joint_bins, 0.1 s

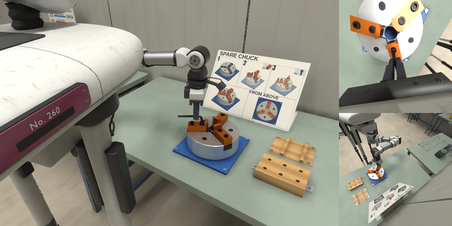R joints -30 102 75 121 72 97 -17, 570 -211 998, -1 2 -100, -97 -23 0, 7. Torso joints 608. Base. Camera -150 -406 1463, 79 33 -52, 36 -93 -4

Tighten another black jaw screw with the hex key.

128 128 128 128 128 128 128 0 128 128 128 128
